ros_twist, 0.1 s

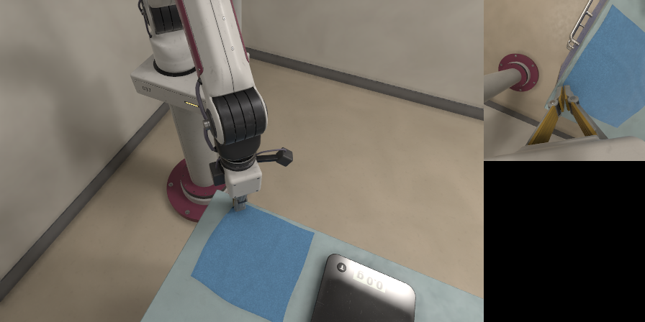R 410 408 867, 1 1 -100, 74 68 1, 3. Camera 659 528 1423, -53 -24 -82, -42 91 0

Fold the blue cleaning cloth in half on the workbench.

twist: {linear: {x: 0.027, y: 0.021, z: 0.052}, angular: {x: 0.08, y: -0.07, z: -0.61}}
gripper: {position: 0.006}
